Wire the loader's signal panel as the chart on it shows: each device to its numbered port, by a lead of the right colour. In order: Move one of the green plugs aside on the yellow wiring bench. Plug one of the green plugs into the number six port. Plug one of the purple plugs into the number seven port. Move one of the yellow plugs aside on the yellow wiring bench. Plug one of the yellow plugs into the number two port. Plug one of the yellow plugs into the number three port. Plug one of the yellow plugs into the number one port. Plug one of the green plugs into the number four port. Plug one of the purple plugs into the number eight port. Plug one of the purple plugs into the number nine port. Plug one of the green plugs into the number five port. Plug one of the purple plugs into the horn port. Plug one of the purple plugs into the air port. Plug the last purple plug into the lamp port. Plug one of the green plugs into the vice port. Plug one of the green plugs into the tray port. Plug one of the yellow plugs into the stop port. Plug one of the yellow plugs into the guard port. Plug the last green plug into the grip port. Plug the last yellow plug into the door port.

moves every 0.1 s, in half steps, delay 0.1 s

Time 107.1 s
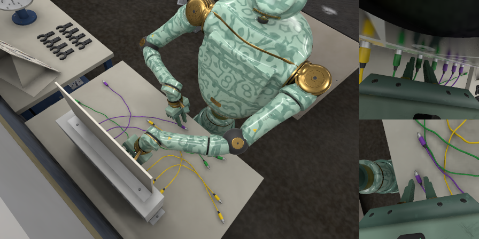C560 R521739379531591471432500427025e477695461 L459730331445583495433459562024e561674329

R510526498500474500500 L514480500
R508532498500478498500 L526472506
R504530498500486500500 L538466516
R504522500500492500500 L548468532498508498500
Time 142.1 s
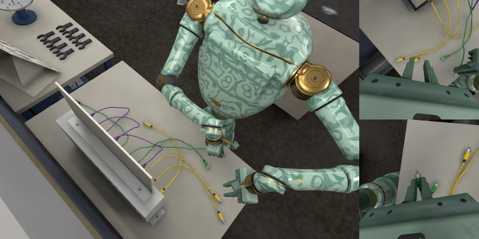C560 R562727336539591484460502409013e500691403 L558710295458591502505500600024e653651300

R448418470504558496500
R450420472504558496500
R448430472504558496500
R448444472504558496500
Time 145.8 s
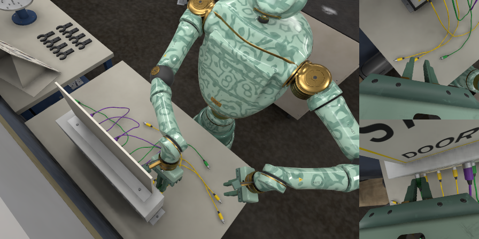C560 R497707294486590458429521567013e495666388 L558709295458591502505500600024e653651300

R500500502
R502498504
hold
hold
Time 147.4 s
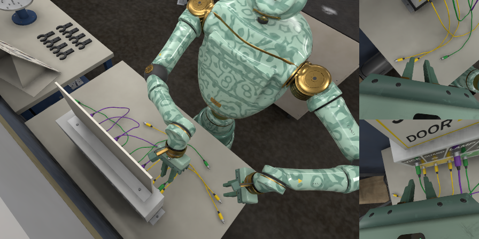C560 R504700303486589456425520563025e489669393 L558710295458591502505500600024e653651300

R574500556506454506500
R576502552506444508500
R570504544506442508500
R568514542504442508500
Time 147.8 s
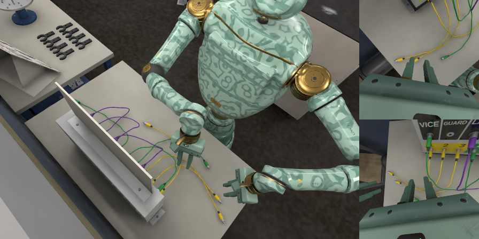C560 R519700315497589455407514534025e486673398 L558710295458591502505500600024e653651300

R570528542502442508500
R568544542502442510500
R566558542502442510500
R564564540500442508500
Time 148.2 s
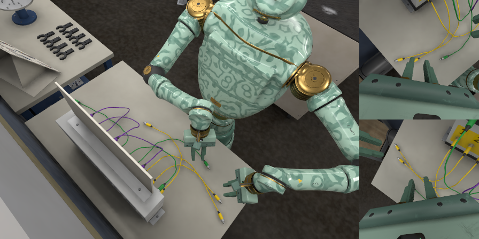C560 R534707324509590458401506491025e487678401 L558710295458591502505500600024e653651300

R562568540498444508500
R552568534496456506500
R540568524498466504500
R522568514500480502500
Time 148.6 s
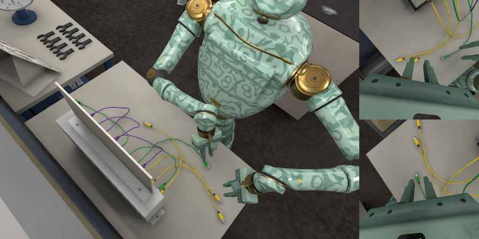C560 R546723332519590462411500455025e490687406 L558710295458591502505500600024e653651300

R508564506
R502556502
R500544502498500500500
R500526502
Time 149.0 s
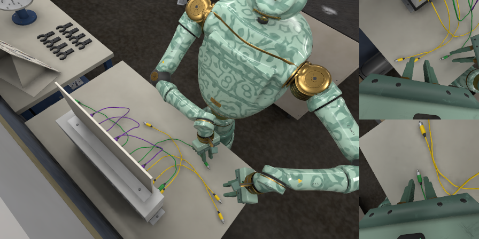C560 R548736333521591463413500450025e493693410 L558710295458591502505500600024e653651300

R500512500500500500500
hold
R500500500
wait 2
R500504500
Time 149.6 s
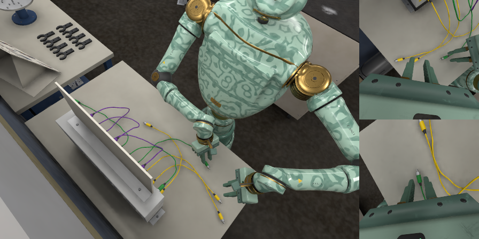C560 R548739333521591463413500450025e494694411 L558710295458591502505500600024e653651300

R502510498
R506518494500498500500
R506526492
R506530494500498500500
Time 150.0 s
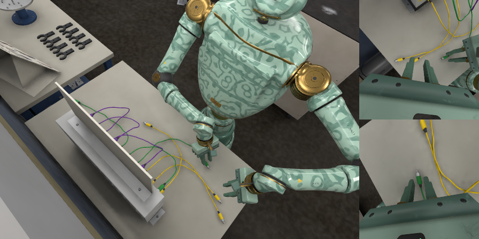C560 R549742331521591463414500449025e495695410 L558710295458591502505500600024e653651300

R504530498
R500522500
R500512500500500500475
R500506500
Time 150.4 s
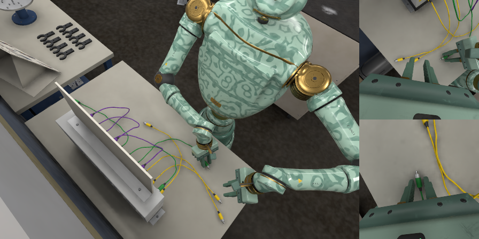C560 R549748331521591464414500449025e497696411 L558710295458591502505500600024e653651300

hold
hold
R500500500
R500488500
R500474502
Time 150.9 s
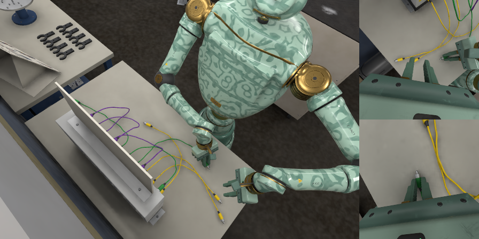C560 R549748331522591464414500449012e498696411 L558710295458591502505500600024e653651300

R498458502
R496448502500502500500
R488460510500508500500
R478480520500516500500
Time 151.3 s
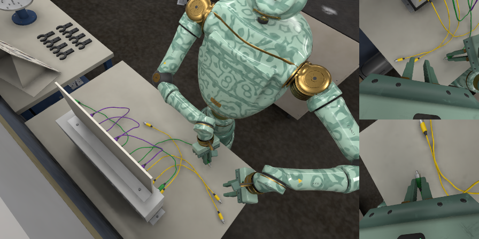C560 R549739331521591463413500450012e495694410 L558710295458591502505500600024e653651300

R466490530500522500500
R456496542502526502500 L498500504
R446496550504528502500 L490500514
R440490554504528500500 L478502526500502500500
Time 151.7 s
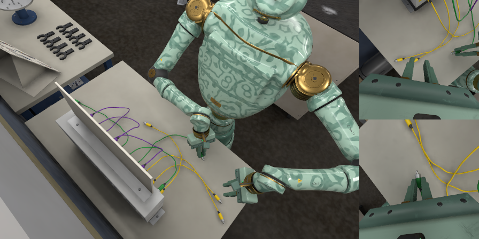C560 R540737339514591461406500466012e490695416 L558710295458591502505500600024e653651300

R436474556504528500500 L458504546500506500500
R434456556504528500500 L440504566500510500500
R434436556504528502500 L432506576500512500500
R434420556506530502500 L428506582500512500500
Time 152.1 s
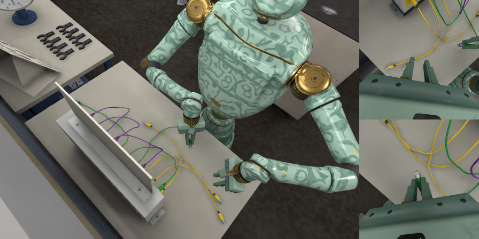C560 R526729351506592461401500487012e481694427 L547711306458591505511500599024e645655297

R434410556506530500500 L428506582498510500500
R434408556504528500500 L428506582500510500500
R434420556504528500500 L426506582500512500500
R434436554504528500500 L426506582500512500500
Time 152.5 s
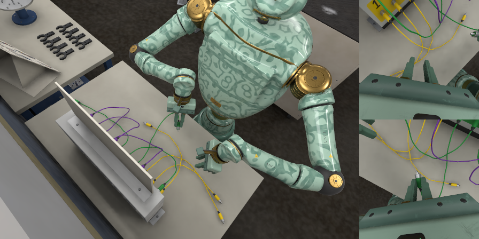C560 R512710363497593462400500509012e469683433 L531713324459591508519500598024e625663295

R426456546504528500500 L428506582500512500500
R416474538502528500500 L430506582500510500500
R404488526502530500500 L428506582500510502500
R394496516500530500500e494486562 L426506582500512502500
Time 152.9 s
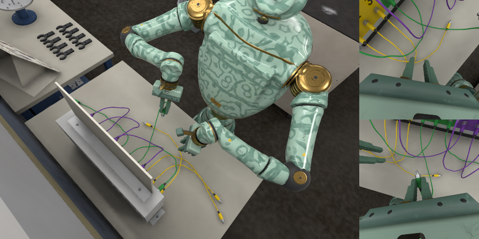C560 R495702373489593465405500530012e460671445 L515714342460591511527500596024e602668298

R388500506500528502500 L428508578500512500500
R384500500498528502500 L428512580500512500500
R384500496496528502500 L428526580500510502500
R386500494496528504500 L430542580500510502500
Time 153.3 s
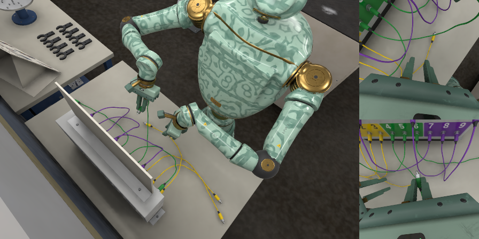C560 R470702373482593468413501550012e458668457 L499717360461591515535500594024e581670308

R394500488496528504500 L432558578500512502500
R406500478496526504500 L436568572500510502500
R422504466496518506500 L452566554500506502500
R434510456496510506500 L470558534500504502500
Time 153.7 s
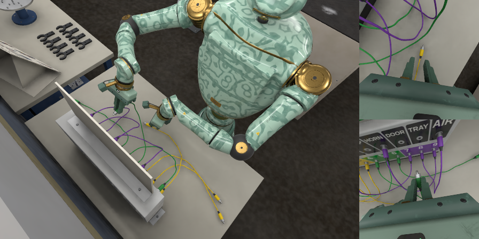C560 R448702370474592470425500566012e458667457 L484730376463591518542500591024e567677325

R452518456 L488542514
R466524462498502502500 L498526502500502502500
R480522474
R492514484 L502504500
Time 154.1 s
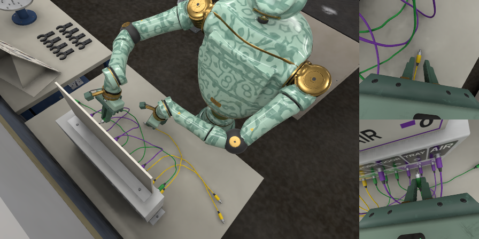C560 R437706362472591470427500568012e459669449 L481738379463591518544500590024e564681332

R498506492
hold
hold
hold
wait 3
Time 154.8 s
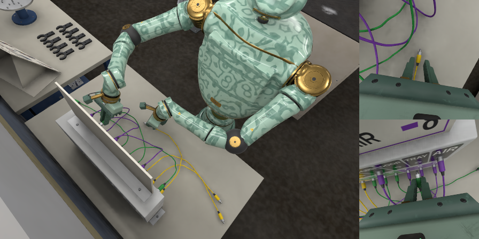C560 R437708360472591469427500568012e459671448 L481738379462591518544500590024e564681332

R502498500
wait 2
R496498498
R490498498
R484496496
R480496494
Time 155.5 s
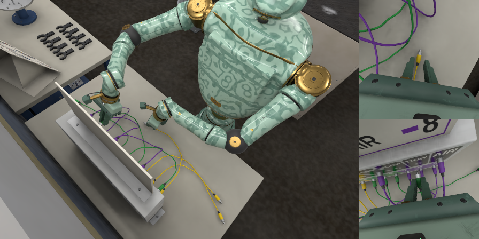C560 R436708360472591469427500568012e459670447 L481738379462591518544500590024e564681332

R484496490500498502500
R488498488
R488498486
R486498482
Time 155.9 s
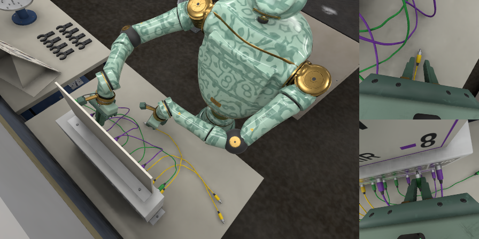C560 R432707358471591470427499568012e459670445 L481738379462591518544500590024e564681332

R484500480
R484500482
R490500486
R490500488
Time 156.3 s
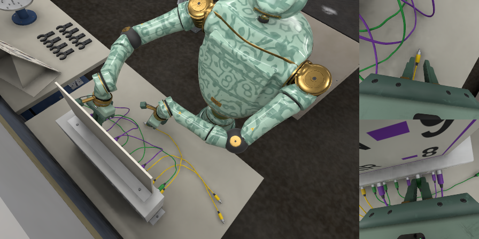C560 R430707356472591471426499568012e460670442 L481738379462591518544500590024e564681332

R496500496496500502500
R504498502
hold
R504498500
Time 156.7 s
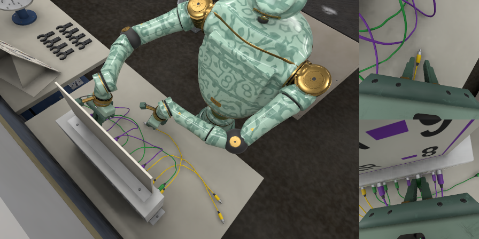C560 R430707356472591470427500568012e459670443 L481738379462591518544500590024e564681332

R504498500
hold
R504498500500500500512
L500502502
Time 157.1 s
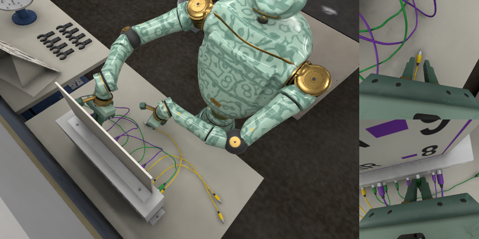C560 R430707356471591469427500568012e460670443 L481738379462591518544500590024e564681332

R504496502 L498508502500498500500
R504490504 L496518504
R506480508 L494526506
R514468516 L494530504500498502500
